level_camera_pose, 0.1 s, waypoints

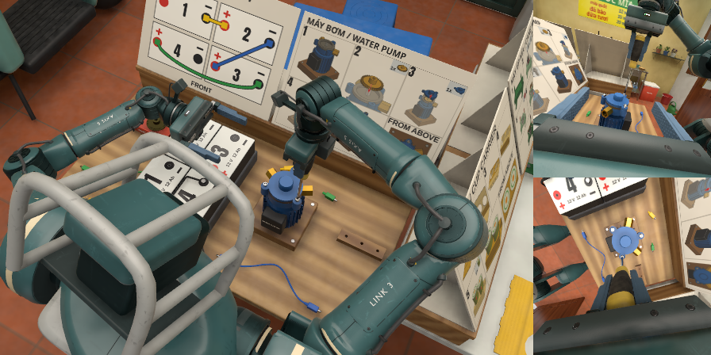R 103 849 552, -2 100 1, 55 0 84, 29. L -55 920 666, 88 1 -47, -47 -1 -88, 110. Base. Camera 1163, 3 85 52, 100 -3 0
R526712388498600501555500584029 L486730417588501453453499412110 B500500500

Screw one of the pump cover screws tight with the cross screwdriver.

R526712388498600501552500585000 L486730416
